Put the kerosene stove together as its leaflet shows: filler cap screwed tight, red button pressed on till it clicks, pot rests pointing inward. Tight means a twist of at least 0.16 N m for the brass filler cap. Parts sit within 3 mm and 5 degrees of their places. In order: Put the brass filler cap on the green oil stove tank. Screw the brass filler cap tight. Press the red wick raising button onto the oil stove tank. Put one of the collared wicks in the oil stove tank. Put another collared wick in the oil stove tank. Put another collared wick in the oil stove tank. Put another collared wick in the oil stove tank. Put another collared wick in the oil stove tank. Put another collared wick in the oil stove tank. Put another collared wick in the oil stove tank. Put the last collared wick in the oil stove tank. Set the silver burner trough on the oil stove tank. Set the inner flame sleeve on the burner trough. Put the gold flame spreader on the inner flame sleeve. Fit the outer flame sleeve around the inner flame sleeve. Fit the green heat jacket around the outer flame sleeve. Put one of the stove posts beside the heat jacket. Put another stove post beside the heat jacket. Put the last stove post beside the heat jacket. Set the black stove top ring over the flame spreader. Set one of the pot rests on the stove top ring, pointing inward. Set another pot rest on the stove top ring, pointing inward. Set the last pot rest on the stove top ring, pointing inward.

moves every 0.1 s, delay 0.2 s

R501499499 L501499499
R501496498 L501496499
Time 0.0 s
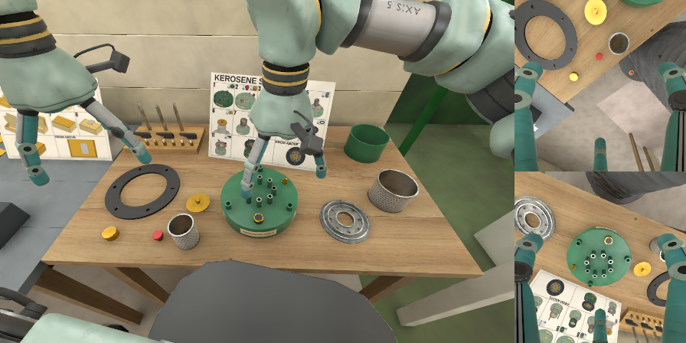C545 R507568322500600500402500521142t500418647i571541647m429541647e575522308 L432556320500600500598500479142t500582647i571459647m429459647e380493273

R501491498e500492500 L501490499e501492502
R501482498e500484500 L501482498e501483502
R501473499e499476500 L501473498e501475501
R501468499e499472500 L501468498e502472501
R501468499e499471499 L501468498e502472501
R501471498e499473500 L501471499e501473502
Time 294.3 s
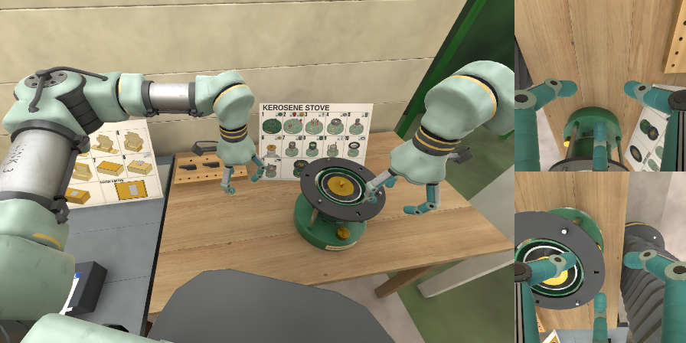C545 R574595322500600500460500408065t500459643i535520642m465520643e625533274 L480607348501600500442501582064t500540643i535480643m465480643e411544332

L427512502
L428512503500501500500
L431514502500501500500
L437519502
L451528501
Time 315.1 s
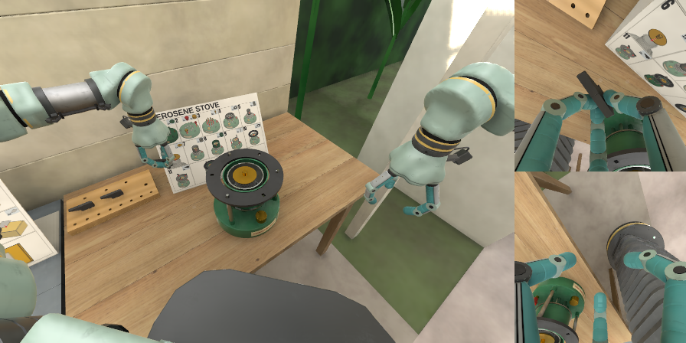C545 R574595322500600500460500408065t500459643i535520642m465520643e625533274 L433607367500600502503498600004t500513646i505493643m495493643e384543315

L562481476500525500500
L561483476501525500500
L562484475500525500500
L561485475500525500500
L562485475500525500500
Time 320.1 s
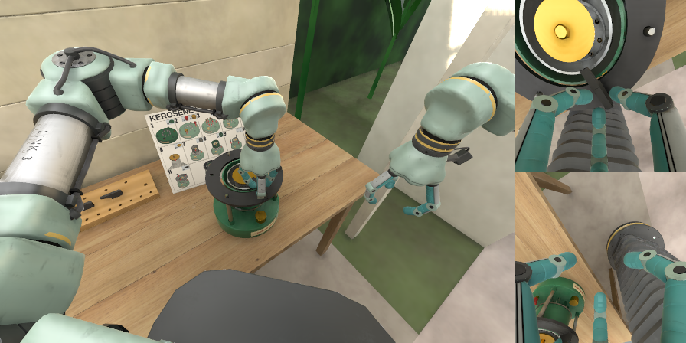C545 R573595322500600500460500408065t500459643i535520642m465520643e625533274 L500602340501600504583496555026t500522647i517489645m483489645e428534336

L435500513499478499500
L428506514499476499500
L425510514499475499500
L425512514499475500500
L425513514499475500500
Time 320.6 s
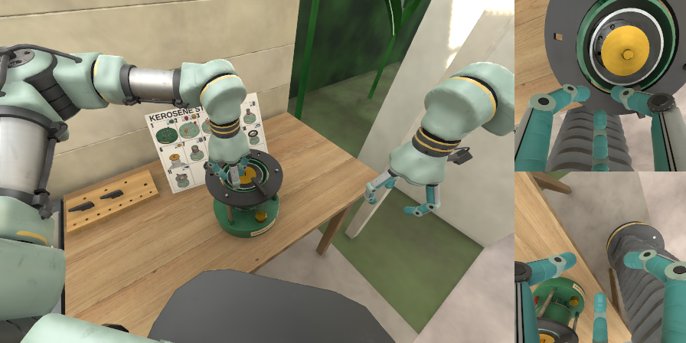C545 R573595322500600500460500408065t500459643i535520642m465520643e625533274 L477600346502600504565496576031t500524646i520488646m480488646e404536328

L426512515499475500500
L426512515499474500500
L426512515499474501500
L426512514500475501500
L426512514500475501500
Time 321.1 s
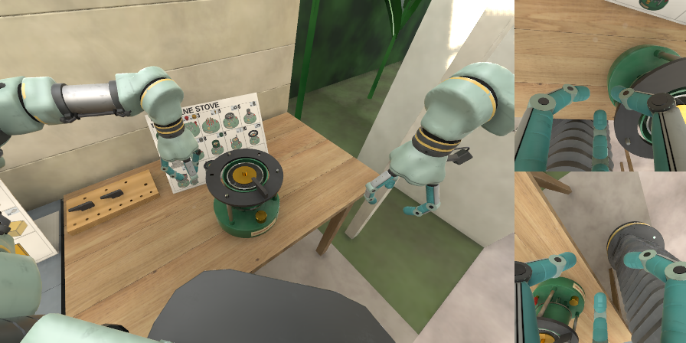C545 R574595322500600500460500408065t500459643i535520642m465520643e625533274 L445606353502600502533498595031t500524646i520488646m480488646e382542314

L426513514500475500500
L426513515499475500500
L426515515499475500500e486507482
L427517515499475501500
L428520514500475501500
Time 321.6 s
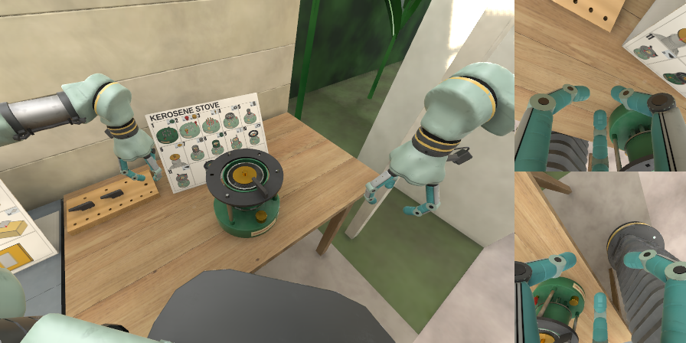C545 R574595322500600500460500408065t500459643i535520642m465520643e625533274 L413612361501600501496499600031t500524646i520488646m480488646e371547302

L430524514500475501500
L433529513500476501500
L437535512500478501500
L449540510500482501500
L462542507501487501500
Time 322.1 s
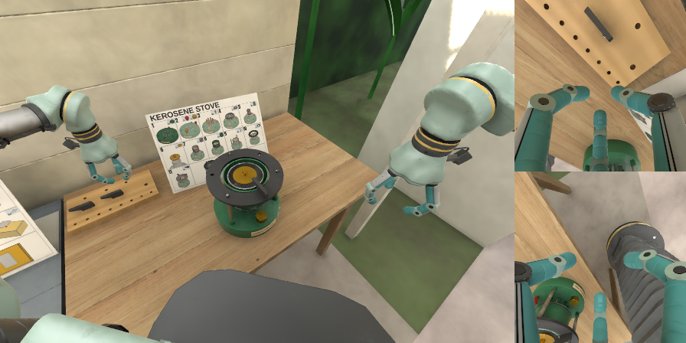C545 R574595322500600500460500408065t500459643i535520642m465520643e626534274 L383623368501600500460501592031t500524646i520488646m480488646e369552300

L478536504501492501500
L489526501
L497514500
hold
hold
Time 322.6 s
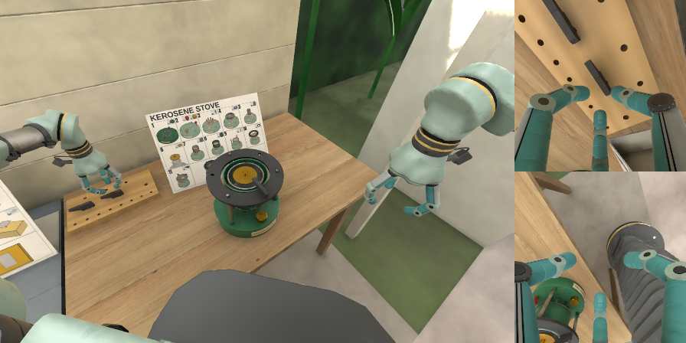C545 R574595322500600500460500408065t500459643i535520642m465520643e626534274 L370639371500600500446501584031t500524646i520488646m480488646e372558303

L501499498
hold
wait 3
L502497498
hold
hold
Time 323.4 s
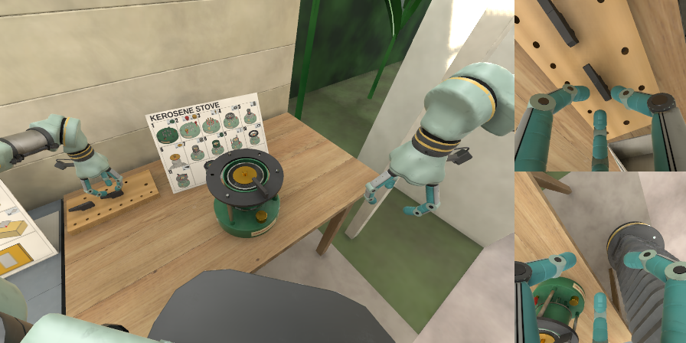C545 R574595322500600500460500408065t500459643i535520642m465520643e626534274 L370640371500600500446500584031t500524646i520488646m480488646e372559303

hold
L502503499
L502508499
L502516499
L501519499
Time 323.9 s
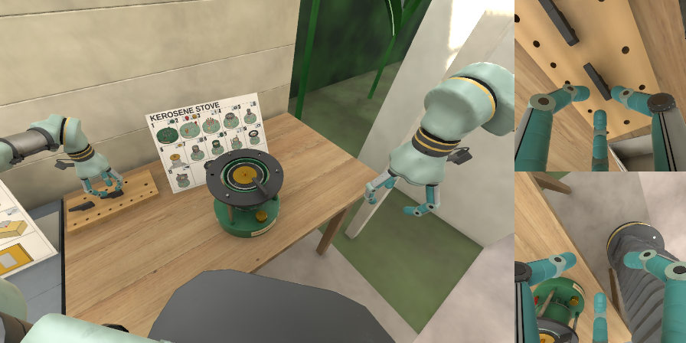C545 R574595322500600500460500408065t500459643i535520642m465520643e626534274 L370641371500600500446500584031t500524646i520488646m480488646e372559303

L501519499
L501514499
hold
hold
L501499498
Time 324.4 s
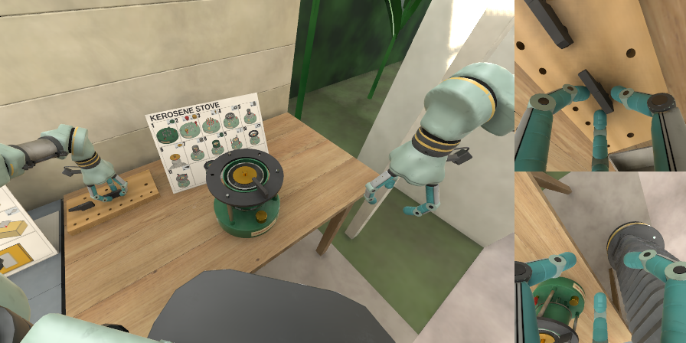C545 R574595322500600500460500408065t500459643i535520642m465520643e626534274 L370648371500600500446500584031t500524646i520488646m480488646e374563305

Lt500496500i497502500m503502500
Lt500495500m504502500
Lt500495500i496502500m504503500
Lt500495500i496502500m504503500
Lt500495500i496502500m504503500
Lt500495500i496502500m504502500
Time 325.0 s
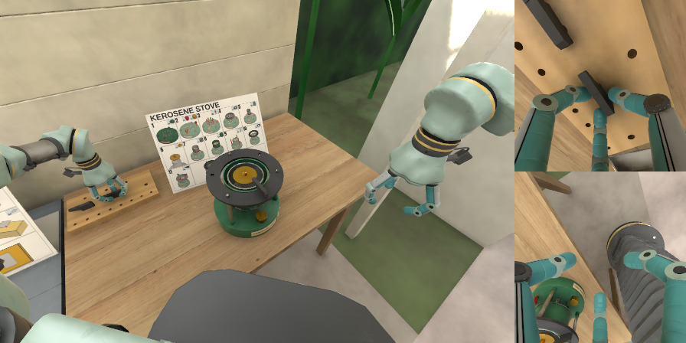C545 R574595322500600500460500408065t500459643i535520642m465520643e626534274 L370649371500600500446500584022t500519646i517490646m483490647e374563305

Lt500499500i496502500m505502500
Lt500501500i496503500m501500500
Li496503500m499500500
Li496503500
Li495504500
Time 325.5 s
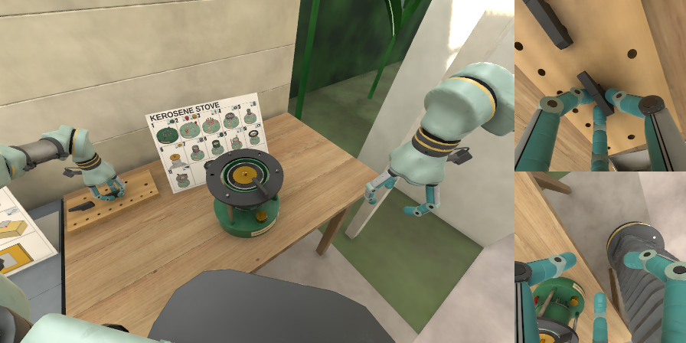C545 R574595322500600500460500408065t500459643i535520642m465520643e626534274 L370649371500600500446500584014t500517647i512492647m488492647e374563305

Lt500493497i494505496m508505496
Lt500483491i483511487m520512487
Lt500474485i474516477m529517478
Lt500473483i476517477m524516480
Lt500474484i475517477m524516479
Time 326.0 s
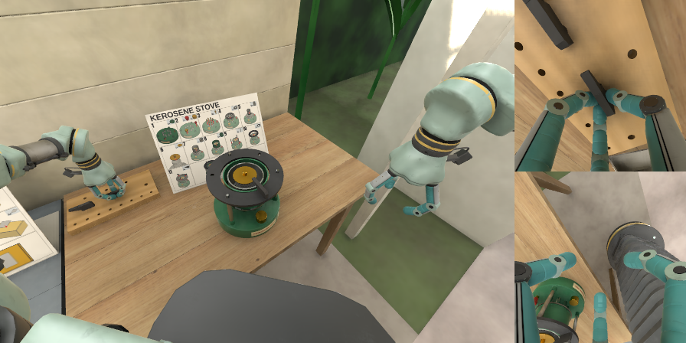C545 R574595322500600500460500408065t500459643i535520642m465520643e626534274 L370649371500600500446500584005t500515646i505495644m493494644e374563305

Lt500475485
L501494499
L501488499
L502479499
L505470499
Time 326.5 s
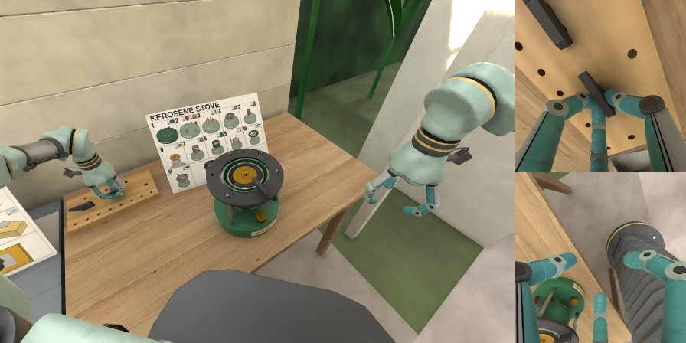C545 R574595322500600500460500408065t500459643i535520642m465520643e626534274 L370648371500600500446500584004t500514646i505494644m494494643e374562305

L513460500500498500500
L526452501500497501500
L540450502500495501500t500476485
Re499502502 L551453503500494501500e505478507
L558459503499493500500
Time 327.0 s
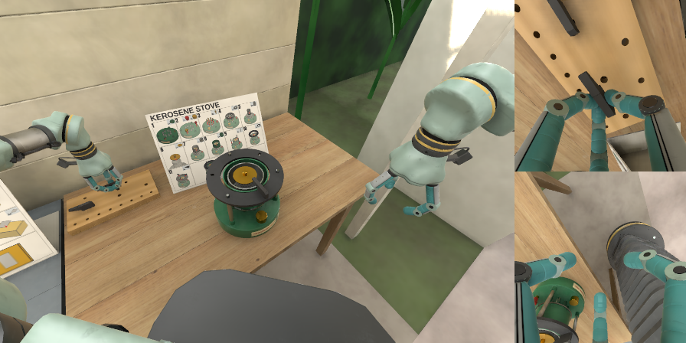C545 R574595322500600500460500408065t500459643i535520642m465520643e626534274 L376634371500600500444500583004t500514646i505494644m494494643e372555302

L562464504499493500500
L564468504499493500500
L565472504500493501500
L566475504500493501500
L567477504500492501500
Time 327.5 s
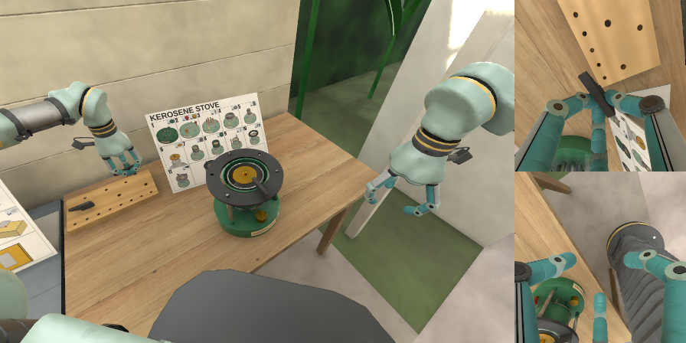C545 R574595322500600500460500408065t500459643i535520642m465520643e625534274 L400618373499600500436500577004t500514646i505494644m494494643e376548308

L568478504500492500500
L568479504500492500500
L569480504500493500500
L568481504500493500500
L568480504500492500500
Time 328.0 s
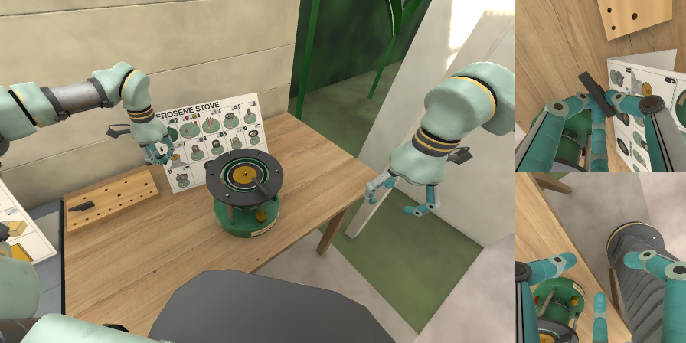C545 R574595322500600500460500408065t500459643i535520642m465520643e625534274 L429609375498600500428499569004t500514646i504494644m494494643e389544320

L568480504500492501500
L568480504500492501500
L568481504500493500500
L568482505500492500500
L568483505500492500500
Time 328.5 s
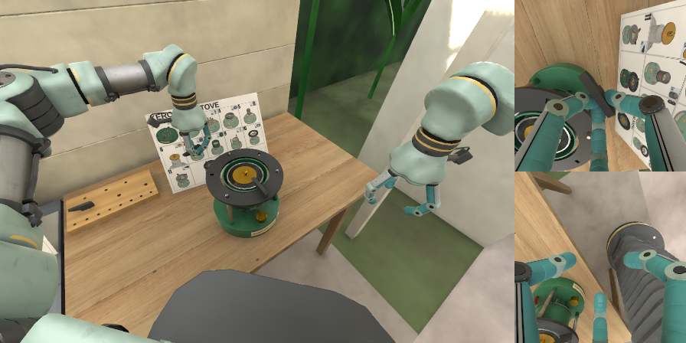C545 R574595322500600500460500408065t500459643i535520642m465520643e625534274 L458601377497600499420498560004t500514646i504494644m494494643e409540331

L569486504501492501500
L569490504501492501500
L565499503501493500500
L556510503500494500500
L541519502500495500500
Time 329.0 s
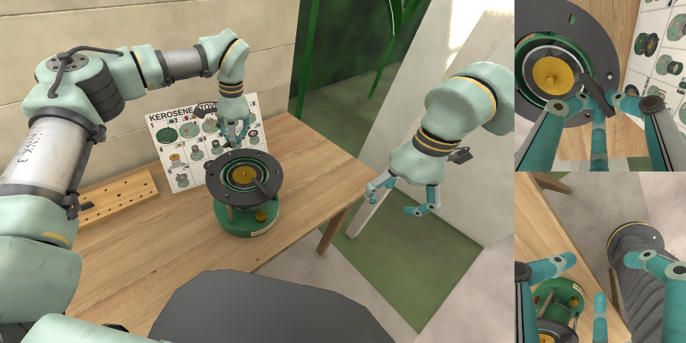C545 R573595322500600500460500408065t500459643i535520642m465520643e625534274 L488596379496600499414497550004t500514646i504494644m494494643e435537337

L523521501
L509518500
hold
hold
hold
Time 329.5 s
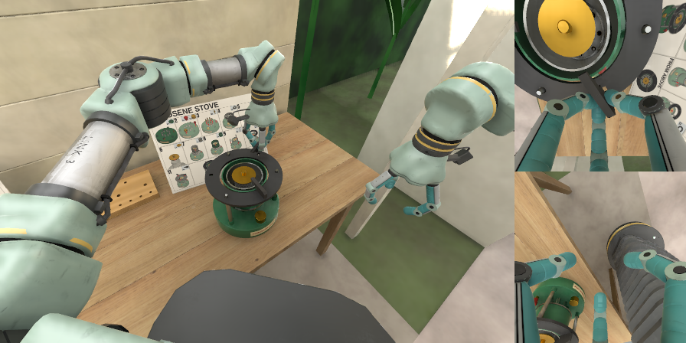C545 R573595322500600500460500408065t500459643i535520642m465520643e625534274 L501603379496600498411497546004t500514646i504494644m494494643e446543338

hold
hold
hold
L497499499
L496499499
hold
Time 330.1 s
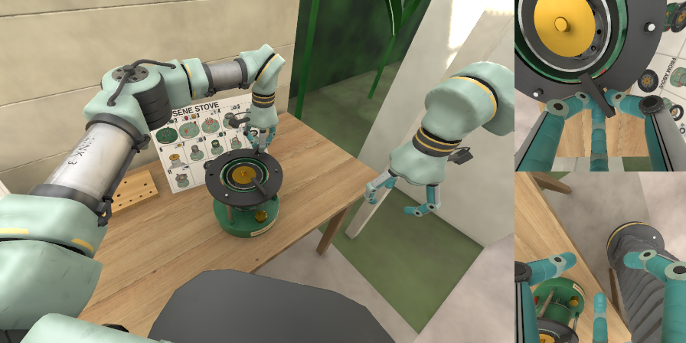C545 R573595322500600500460500408065t500459643i535520642m465520643e625534274 L501604380496600499411497546004t500514646i504494644m494494643e446543339

L498499498
hold
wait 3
L498498497501501500500
L498498496501502500500
hold
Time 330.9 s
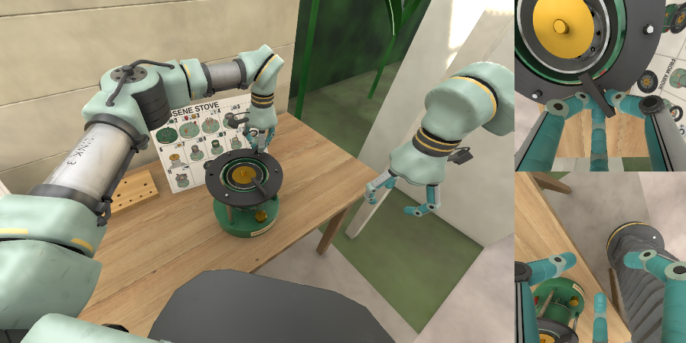C545 R573595322500600500460500408065t500459643i535520642m465520643e625534274 L501604379496600499411497546004t500514646i504494644m494494643e445543339

hold
L498499498
hold
L499501498
L499503499
L499503499
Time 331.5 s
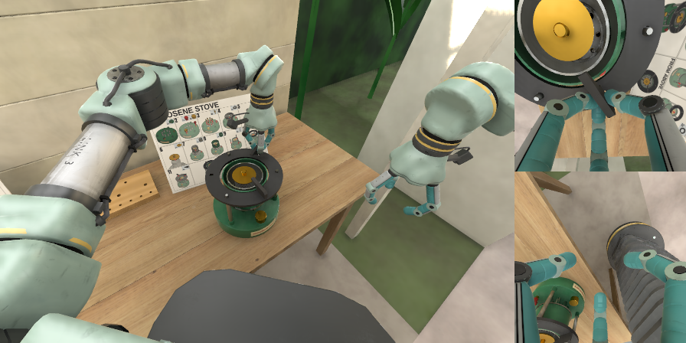C545 R573595322500600500460500408065t500459643i535520642m465520643e625534274 L501604379496600500412496547004t500514646i504494644m494494643e444543339

L499504499
L499504498
L499505498
L498505499
L498504499
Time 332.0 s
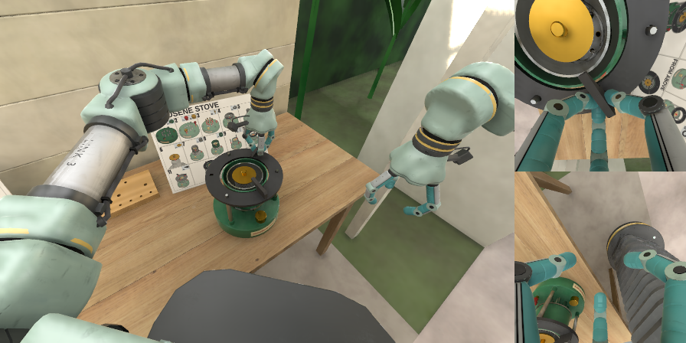C545 R573595322500600500460500408065t500459643i535520642m465520643e625534274 L501607379496600500412496547004t500514646i504494644m494494643e444544339

hold
L499500498
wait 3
Lt500485492i484511488m515510489
Lt500497499i497502499m503502499
L499498499t500501500i501500500m499500500
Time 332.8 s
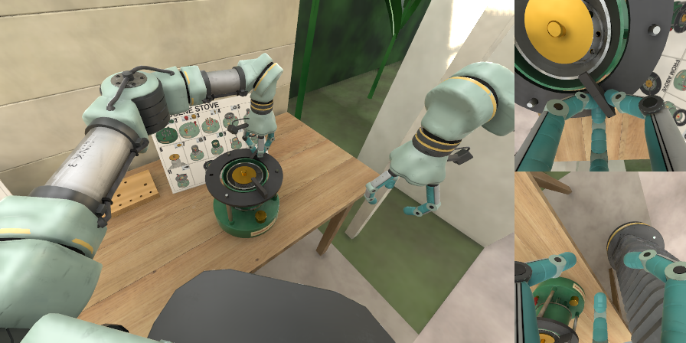C545 R573595322500600500460500408065t500459643i535520642m465520643e625534274 L501608379496600500412496547004t500514646i504494644m494494643e444545339

Lt500502500i502499500m498499500
L499498499t500503499i503499499m497499499
L499496499t500506499i508496500m494497500
L499488498t500508500i512495501m491496502
L498480498t500504501i511496502m491497503
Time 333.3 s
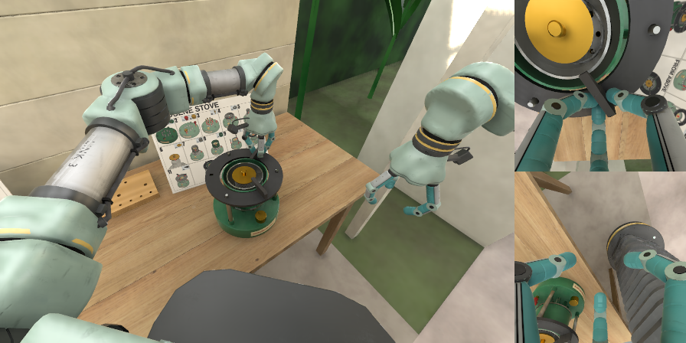C545 R573595322500600500460500408065t500459643i535520642m465520643e625534274 L501608379496600499412496547011t500518646i507492644m491493644e444545339

L492471497m493498502
L483466497500501500500i504499501m495498501
L464471493499503500500t500501500
L445480491499505499500t500501500
L431494488499507499500
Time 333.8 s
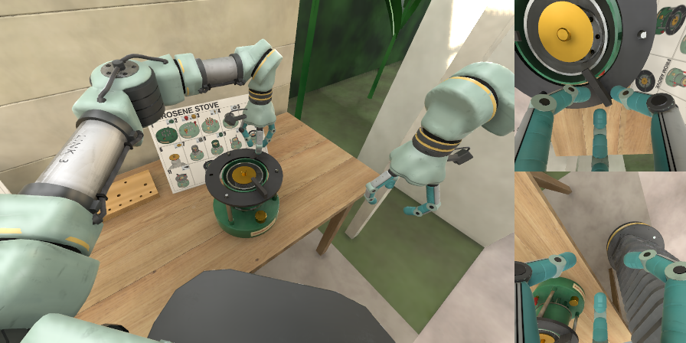C545 R573595322500600500460500408065t500459643i535520642m465520643e625534274 L497598379496600500412496548029t500523647i519488646m481489646e439538338

L425503487500507499500
L424510486500508499500i501500500
L424514486500507499500
L425516486499507500500
L426517486499507500500
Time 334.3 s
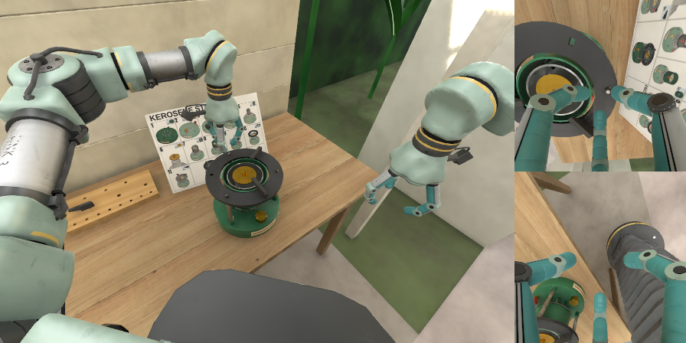C545 R573595322500600500460500408065t500459643i535520642m465520643e625534274 L469597374497600500417498556031t500524647i520488646m480488646e410538331

L426517487499508500500
L426518487500508500500
L425518487500507500500
L426517487500507499500
L426517486500507499500
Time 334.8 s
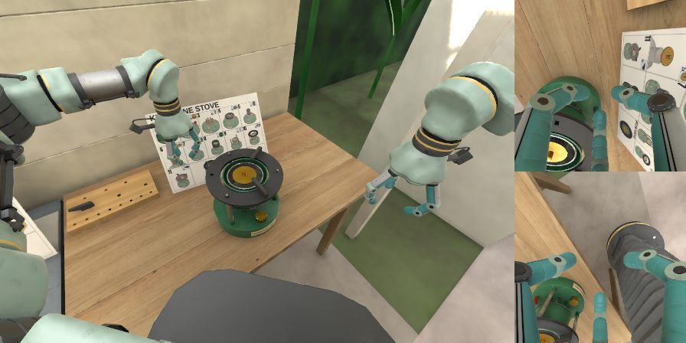C545 R574595322500600500460500408065t500459643i535520642m465520643e625534274 L437605370498600500424498565032t500524647i521488646m480488646e386543318

L426517487500507499500
L426518487500507500500
L426518487500507500500
L426517487500507500500
L426517486500507500500
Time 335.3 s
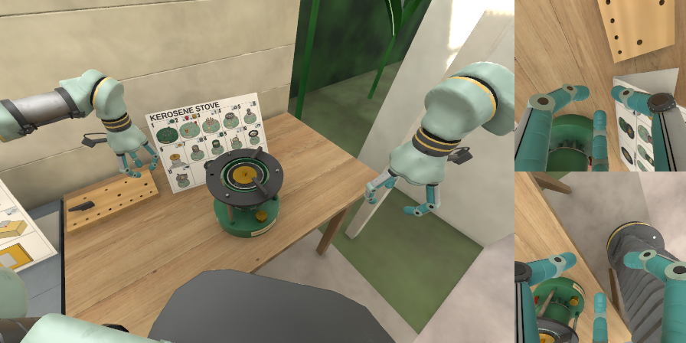C545 R574595322500600500460500408065t500459643i535520642m465520643e626534274 L405613366499600500431500573032t500524647i521488646m480488646e371548302

L427518487500507500500
L428520486501507500500
L429524487501507500500e493507487
L432527487501507500500e496507494
L439533489501506500500e500508502
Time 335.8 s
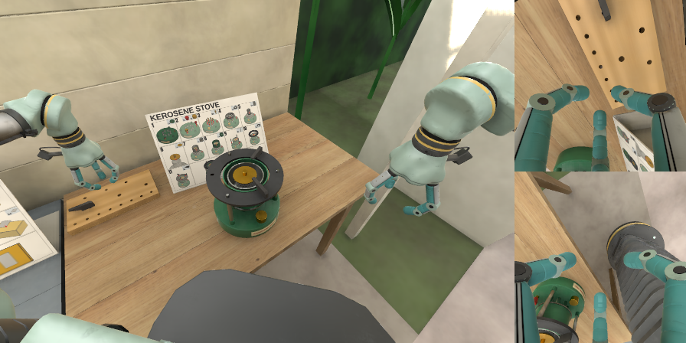C545 R574595322500600500460500408065t500459643i535520642m465520643e626534274 L373622361500600500439500579032t500524647i521488646m480488646e364552291

L450536491501505501500
L468532494
L483524496500502501500
L494514497
hold
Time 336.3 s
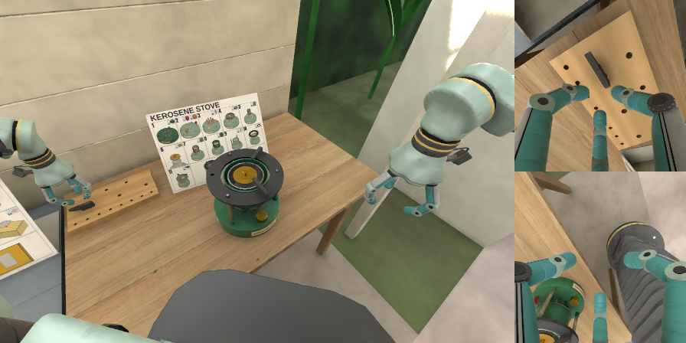C545 R574595322500600500460500408065t500459643i535520642m465520643e626534274 L351637358500600500446500584032t500524647i521488646m480488646e365556292

hold
L501498499
hold
hold
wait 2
L503497499
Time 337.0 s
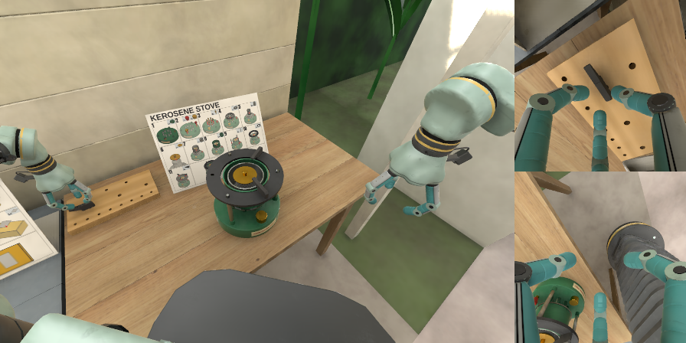C545 R574595322500600500460500408065t500459643i535520642m465520643e626534274 L350640358500600500446500584032t500524647i521488646m480488646e365557293

hold
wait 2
L501503499
L501508499
L501516499
L501520498
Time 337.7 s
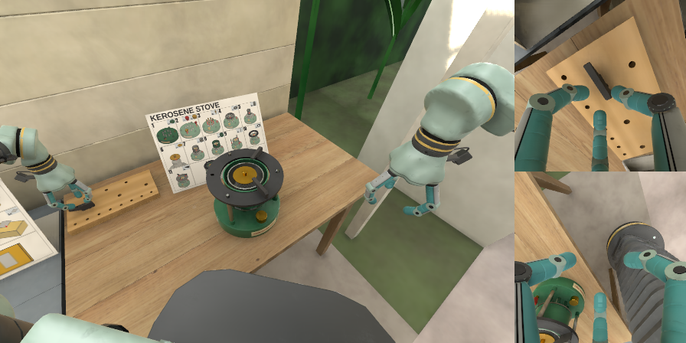C545 R574595322500600500460500408065t500459643i535520642m465520643e626534274 L350640358500600500446500584032t500524647i521488646m480488646e366557293

L501518499
L502514499501500500500
L501507499
hold
hold
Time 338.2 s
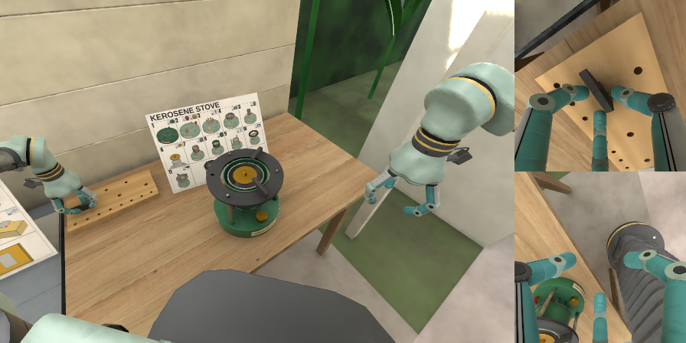C545 R574595322500600500460500408065t500459643i535520642m465520643e626534274 L350648358500600500446500584032t500524647i521488646m480488646e367560295

Lt500496500i497502500m503502500
Lt500495500i496502500
Lt500495500i496502500m503502500
Lt500495500i496502500m504502500
Lt500495500i496502500m504502500
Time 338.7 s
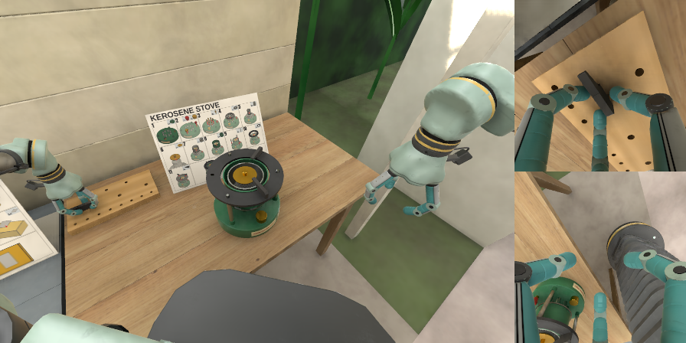C545 R574595322500600500460500408065t500459643i535520642m465520643e626534274 L350649358500600500446500584026t500520647i518489646m482489646e367561295

Lt500495500i496503500m504502500
Lt500495500i496503500m504503500
Lt500500499i496503500m504503500
Lt500501500i501500500m504503500
Lm505503499
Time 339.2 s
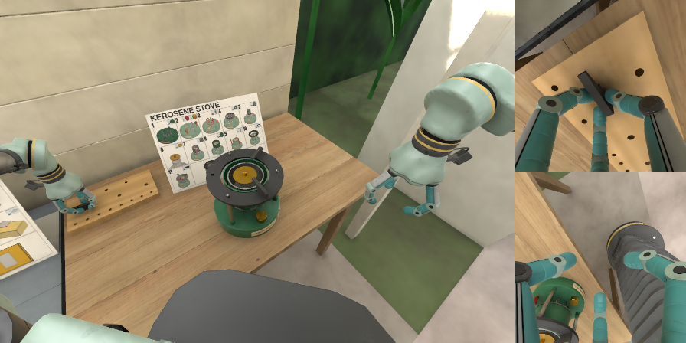C545 R574595322500600500460500408065t500459643i535520642m465520643e626534274 L350649358500600500446500584015t500515647i514492647m486491647e367561295

Lt500498499i498501499m501501499
Lt500488494i485509492m511507492
Lt500478488i474515483m522514484
Lt500473483i471518476m528518476
Li478517481m523517480
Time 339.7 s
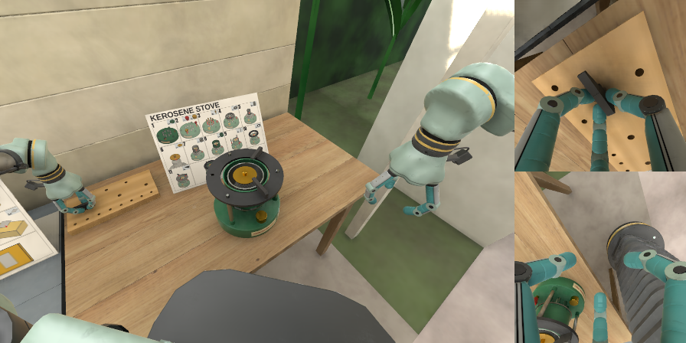C545 R574595322500600500460500408065t500459643i535520642m465520643e626534274 L350649358500600500446500584007t500515646i507494645m493494644e367561295

Lt500475485i476517479m524517479
hold
L501494499
L501489499
L503482498500501500500
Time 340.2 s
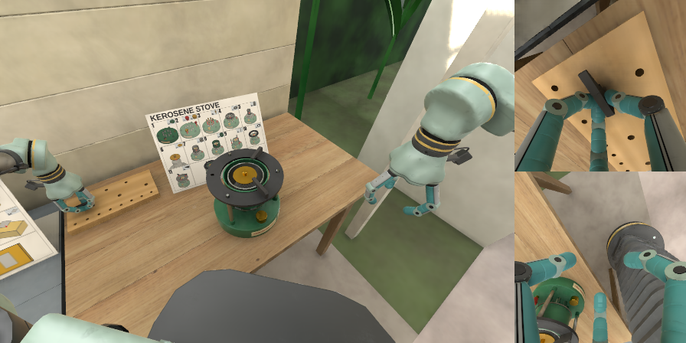C545 R574595322500600500460500408065t500459643i535520642m465520643e626534274 L350649358500600500446500584004t500514646i505494644m495494644e367561295

L506477498500504500500
L514473499500511500500
L524472500500520500500
L534472500500530500500
L544473500500538500500
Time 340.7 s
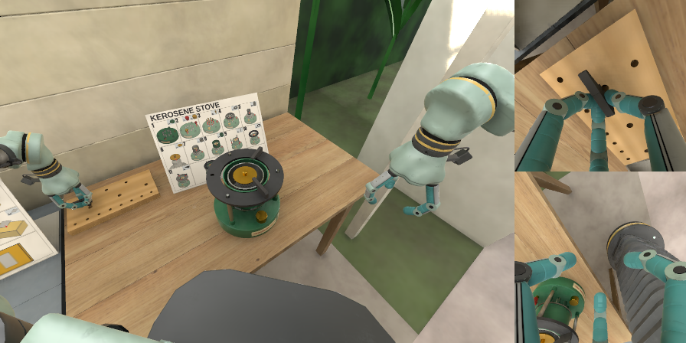C545 R574595322500600500460500408065t500459643i535520642m465520643e626534274 L353641358500600500453500588004t500514646i505494644m495494644e365557292

L549475500499543499500
L552477500499546499500
L552478500499547499500
L553479500500547499500
Re499501502 L553479500500547499500e507490513
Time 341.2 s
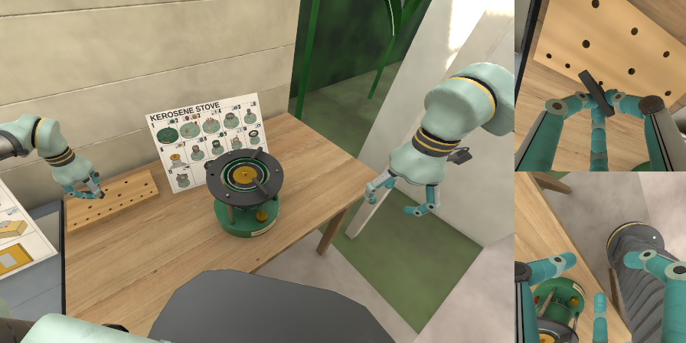C545 R574595322500600500460500408065t500459643i535520642m465520643e626534274 L372631358500600500509500600004t500514646i505494644m495494644e364554290

L552480500500546499500e509489516
L552479500500546499500
L552479500500546499500
L552479500500547499500
L552479501500547498500
